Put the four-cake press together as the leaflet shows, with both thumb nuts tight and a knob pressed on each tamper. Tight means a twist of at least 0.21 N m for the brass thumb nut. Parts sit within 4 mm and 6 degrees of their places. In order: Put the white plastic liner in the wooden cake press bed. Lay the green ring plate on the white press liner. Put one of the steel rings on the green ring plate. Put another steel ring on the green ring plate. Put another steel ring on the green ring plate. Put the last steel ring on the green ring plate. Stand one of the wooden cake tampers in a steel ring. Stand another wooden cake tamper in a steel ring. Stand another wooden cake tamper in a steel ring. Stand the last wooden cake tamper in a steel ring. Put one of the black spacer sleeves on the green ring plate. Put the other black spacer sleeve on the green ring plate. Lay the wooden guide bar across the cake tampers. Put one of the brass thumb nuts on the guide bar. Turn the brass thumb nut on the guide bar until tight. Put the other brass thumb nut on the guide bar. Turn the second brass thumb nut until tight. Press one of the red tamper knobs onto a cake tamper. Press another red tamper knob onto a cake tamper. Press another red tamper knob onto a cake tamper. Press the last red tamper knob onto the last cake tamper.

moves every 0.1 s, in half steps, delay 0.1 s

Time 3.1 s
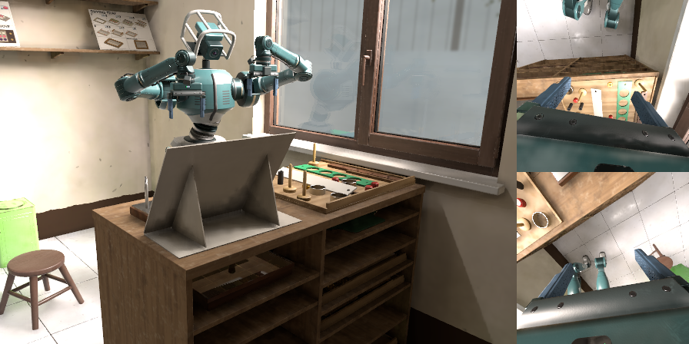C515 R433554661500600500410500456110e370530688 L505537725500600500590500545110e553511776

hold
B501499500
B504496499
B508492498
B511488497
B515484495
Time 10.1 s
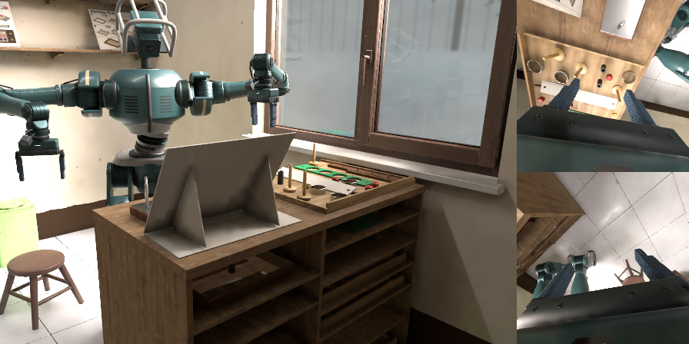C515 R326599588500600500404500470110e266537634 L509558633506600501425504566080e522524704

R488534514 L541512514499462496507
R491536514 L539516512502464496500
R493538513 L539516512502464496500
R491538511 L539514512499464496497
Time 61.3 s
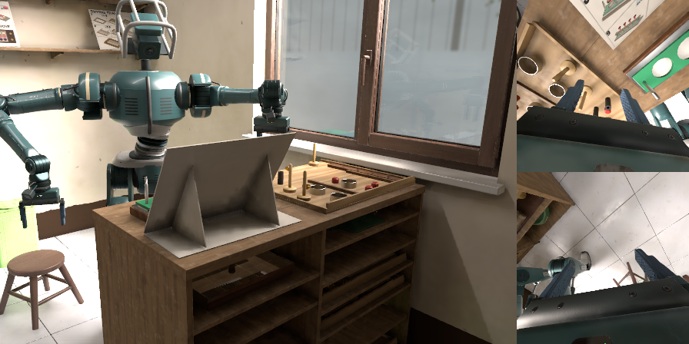C515 R316644603500600500404500470110e265545637 L518578605502600503403501525067e518534678

L594496543497484500500
L597498543499484501500
L595502539499484501504
L588512537499484499500
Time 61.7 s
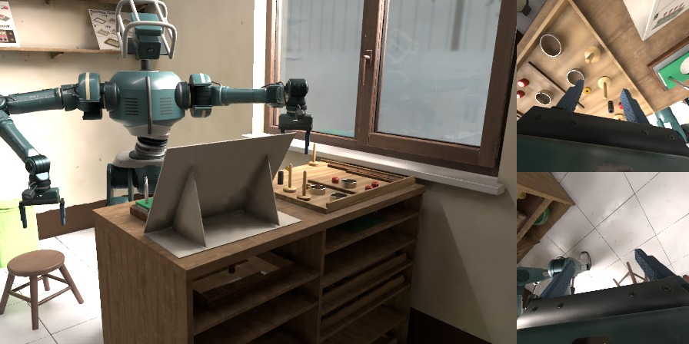C515 R316644603500600500404500470110e265545637 L539577614500600502401500513067e520534685

L580522537499486499497
L560540528497490500500
L541558519499492501500
L522568509500496500500
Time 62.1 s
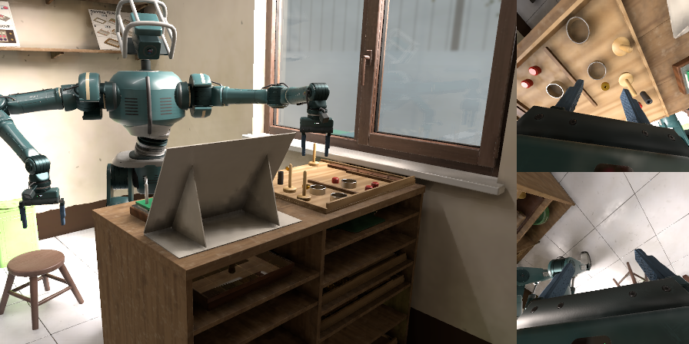C515 R316644603500600500404500470110e265545637 L554584621500600500400500504068e521537688

L511570500e500514500
L504564499
L501554499
L500542503
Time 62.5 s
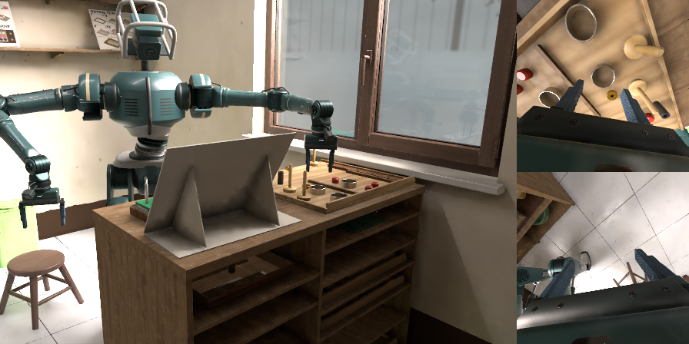C515 R316644603500600500404500470110e265546638 L556596622500600501400500503068e521539687

L500530503
L499516501
hold
hold
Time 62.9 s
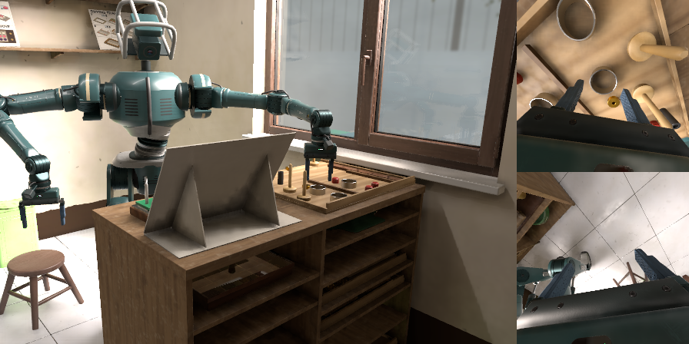C515 R316644603500600500404500470110e265546638 L556603622500600500400500503068e521541688

hold
L500510500
L500522500500500500503
L500532500
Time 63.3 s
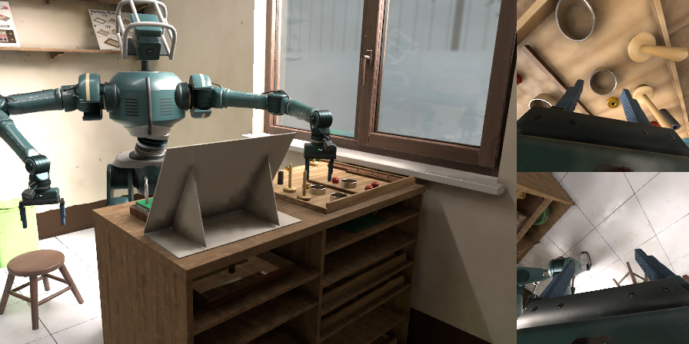C515 R316644603500600500404500470110e265546638 L556605622500600500400500503068e520542687

L501534499
L501528499499500499496
L500520500
L500512500
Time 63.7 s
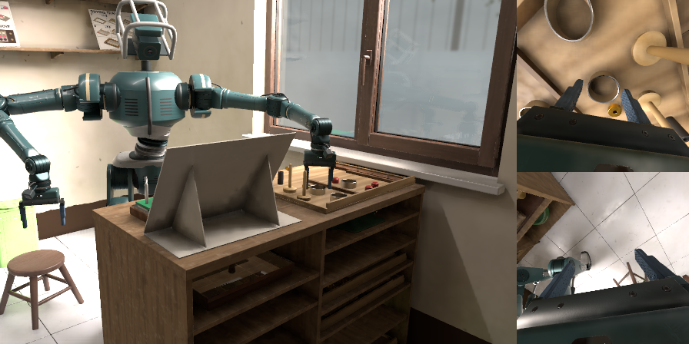C515 R316644603500600500404500470110e265546637 L556611622501600500400501503067e520544687

hold
hold
L500498500500500500493
hold
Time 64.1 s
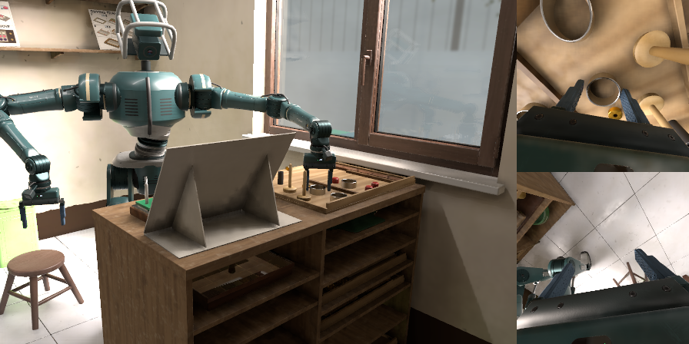C515 R316644603500600500404500470110e265546637 L556612622501600500400501503067e520544687

L500500500500500500493
L500500500
L500500500500500500493
hold
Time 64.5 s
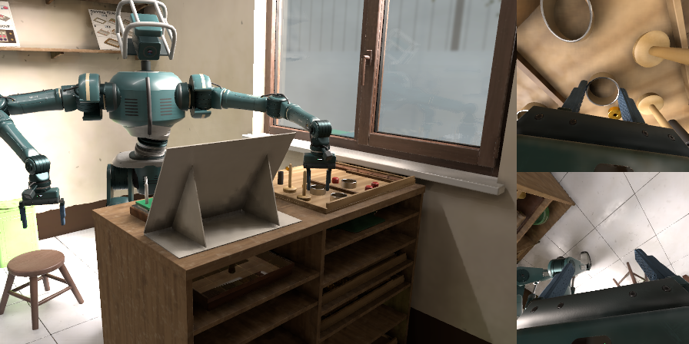C515 R316644603500600500404500470110e265546638 L556612622501600500400501503056e520544687

L500500500500500500493
hold
hold
L500488500
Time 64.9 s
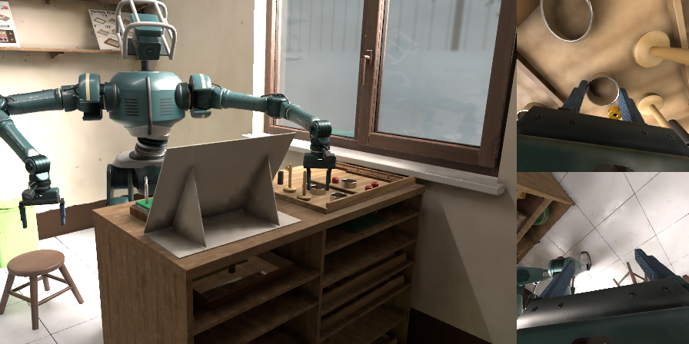C515 R316644603500600500404500470110e265546638 L556612622501600500400501503055e520544687

L501472501
L499452501
L497436500
L496420498500502500500
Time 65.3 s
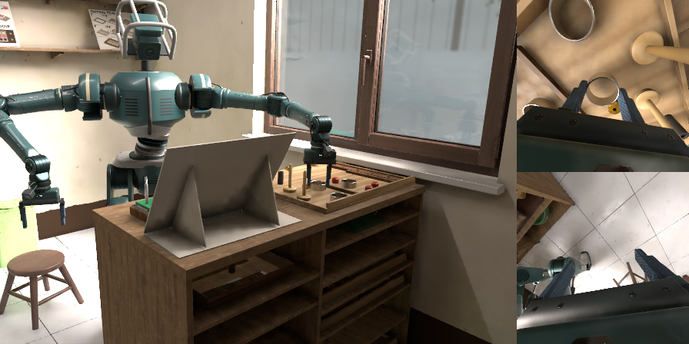C515 R316644603500600500404500470110e265546638 L556605622501600500400501503055e521541688

L494410497500504500500
L489412494500506500500
L478422491501508501500
L458440485501510501500
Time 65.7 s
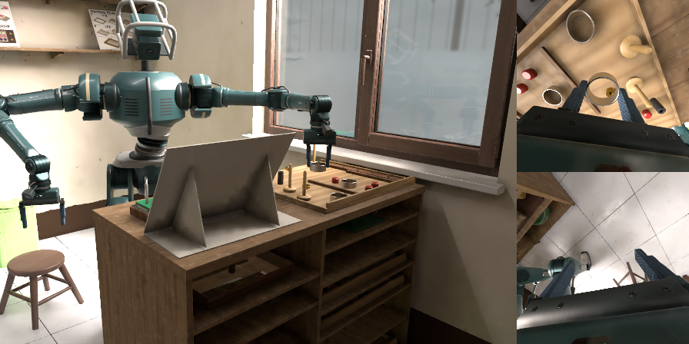C515 R316644603500600500404500470110e265546637 L555589621501600499400501506055e521537689

L438456482500510500500
L420474480500514500500
L409486477500516500500
L404492473501518501500e499492490
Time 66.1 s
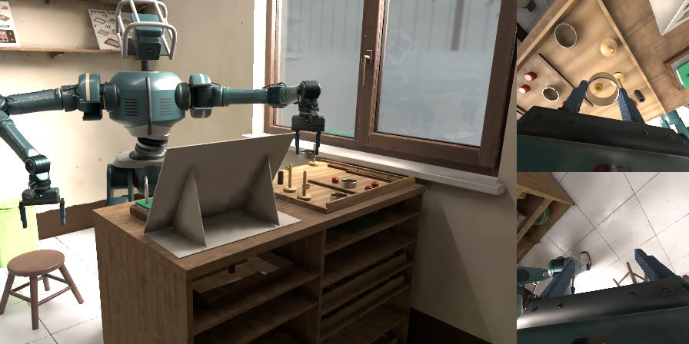C515 R316644603500600500404500470110e265546637 L542578617501600500401501514055e521535689

Re501496499 L403494471501518501500
L400496471499516501500e495496477
L399498472499516501500
L403496471499518501500
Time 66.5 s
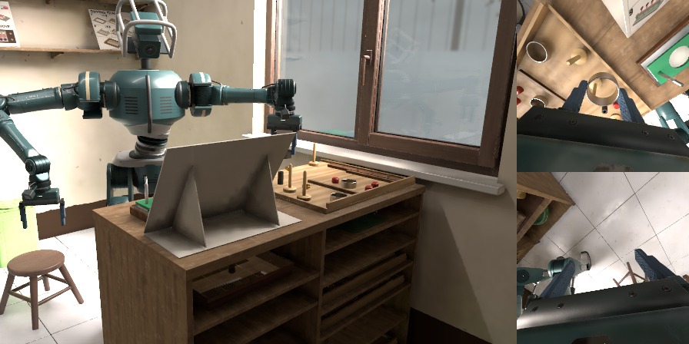C515 R316644603500600500404500470110e265545637 L521577611501600500404501527055e520534685

L407500473501518501500
L410502470501518501500
L409502466500518500500e480494450
L409504463500518500500
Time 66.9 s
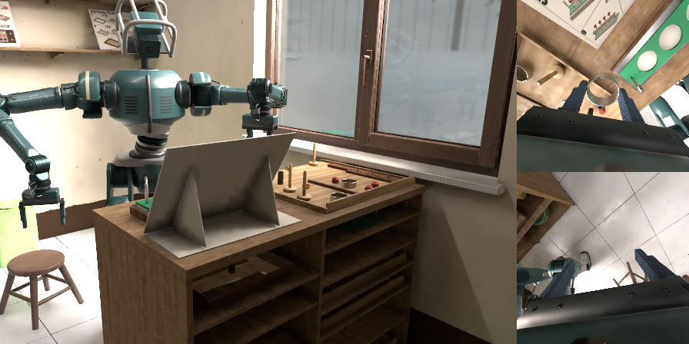C515 R316644603500600500404500470110e265545637 L501577604501600500408501539055e518534677

L410506461500516500500
L412512460500518500500
L413514459500518500500
L412516460499518501500
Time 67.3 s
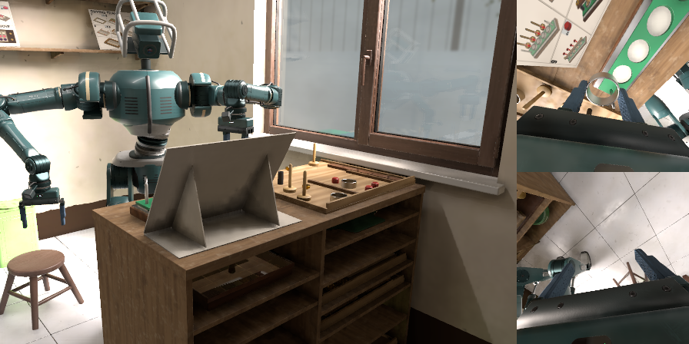C515 R316644603500600500404500470110e265545637 L479579595501600500415501553055e509534660

L410518461499518501500
L412518460500518500500
L415518460500518500500
L416520462499516501500
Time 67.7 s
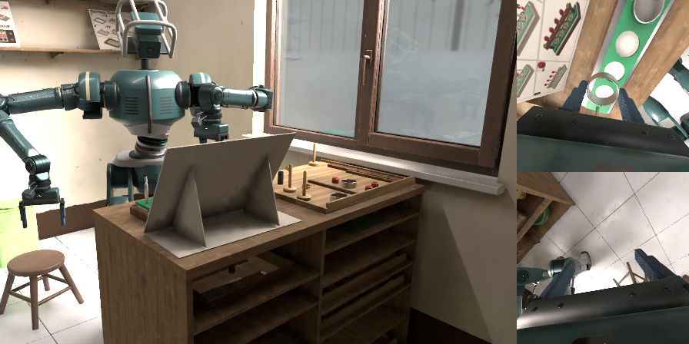C515 R316644603500600500404500470110e265545637 L462582587501600500422501562055e501535650

L421524467499516501500
L444536479500512500500
L469550488499506499500
L489554494
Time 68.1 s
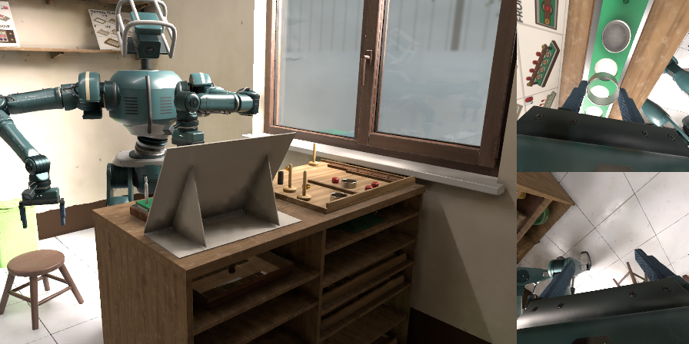C515 R315644603500600500404500470110e265545637 L446590580501600500430500571055e490539640

L496548498
L497538500
L497526500
L499514501
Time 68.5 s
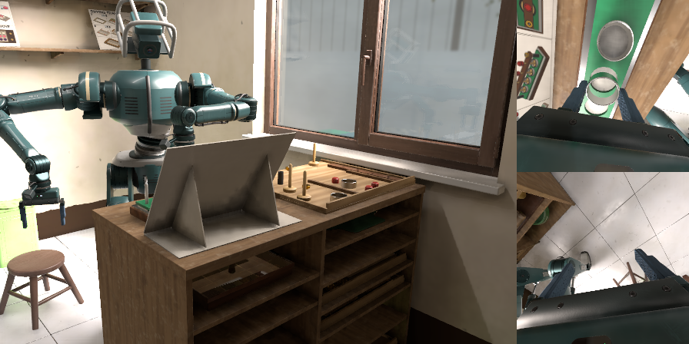C515 R316644603500600500404500470110e265545637 L445599579501600499430501571055e489543640

hold
hold
hold
L497500497
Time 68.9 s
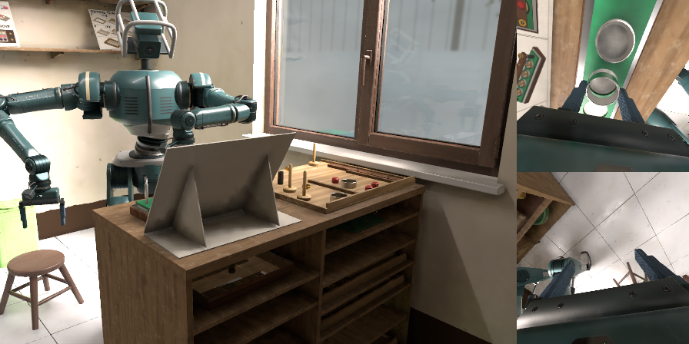C515 R316644603500600500404500470110e265545637 L445601579501600499430501571055e489544640

L496504496
L496508496
L499508499
L500504500
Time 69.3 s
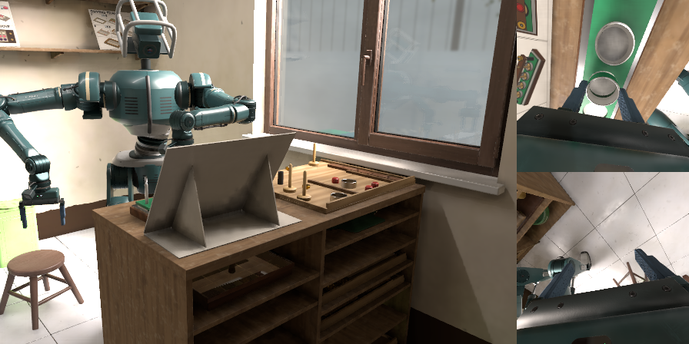C515 R316644603500600500404500470110e265545637 L444602578501600499430501571055e488544639

L500502500
hold
hold
hold
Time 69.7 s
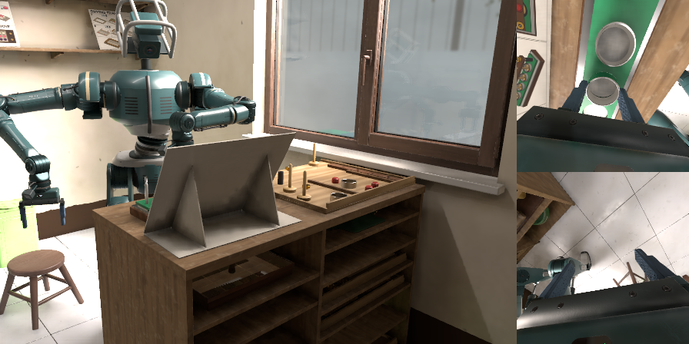C515 R316644603500600500404500470110e265545637 L444602578501600499430501571055e488544639

L501500501
hold
L500502500
hold
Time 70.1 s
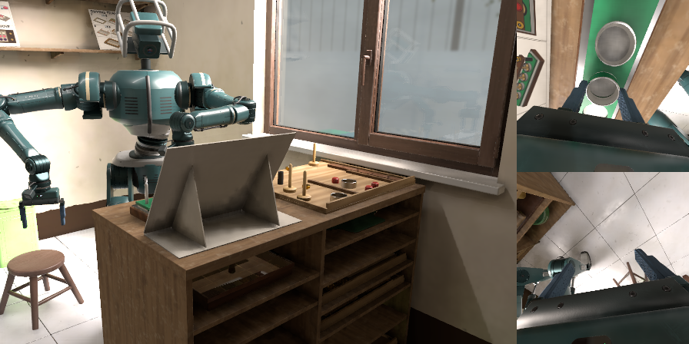C515 R316644603500600500404500470110e265545637 L444602579501600499430501571055e488544640

L499504501
L500506500
L501506499
L501504499
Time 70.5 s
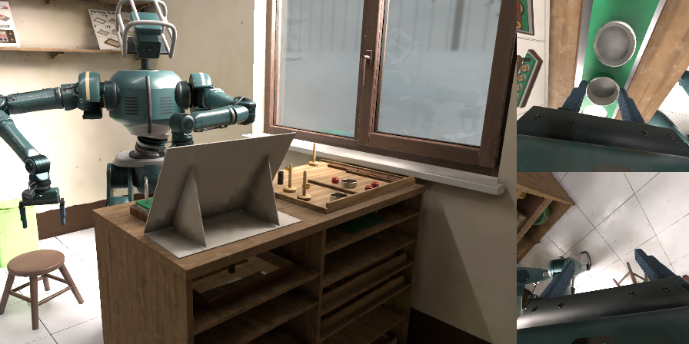C515 R316644603500600500404500470110e265545637 L444604578501600499430501571055e488545639

L500504500
hold
hold
hold
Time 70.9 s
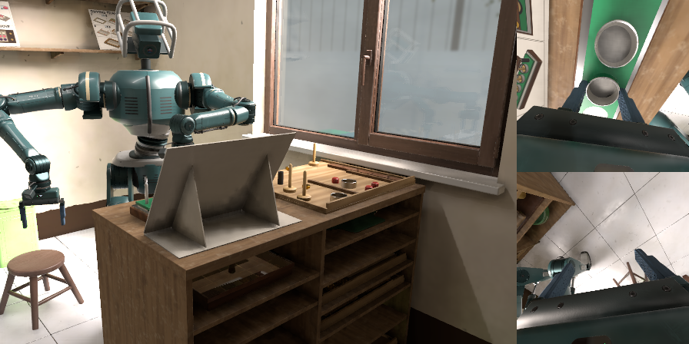C515 R316644603500600500404500470110e265545637 L444604578501600499430501571055e488545640

L500500500
L500502500500500500514
L500502500500500500511
hold
